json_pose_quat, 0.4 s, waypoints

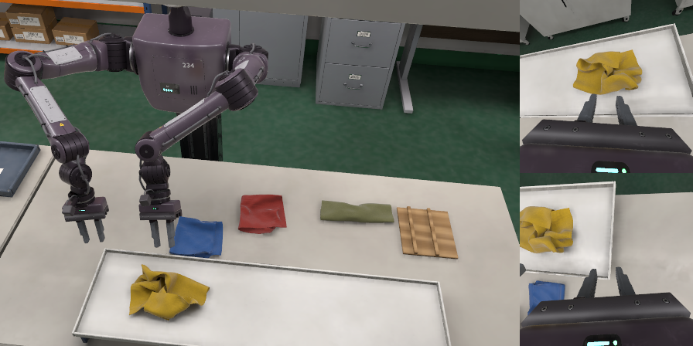R 605 -177 973, 32 14 -94, 13 -99 -11, 34. L 603 29 976, 60 17 -78, -9 -96 -28, 35. Base. Camera 1403 340 2130, -69 -4 -72, -9 100 3
{"right": {"position": [0.605, -0.177, 0.973], "rotation": [0.063, -0.983, -0.058, -0.165], "gripper": 0.034}, "left": {"position": [0.603, 0.029, 0.976], "rotation": [0.119, -0.940, 0.089, -0.307], "gripper": 0.035}, "base": [0.000, 0.000, 0.000]}

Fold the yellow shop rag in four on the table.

{"right": {"position": [0.691, -0.190, 0.966], "rotation": [0.033, -0.936, -0.086, -0.340]}, "left": {"position": [0.730, 0.014, 0.935], "rotation": [0.120, -0.921, 0.127, -0.349]}}
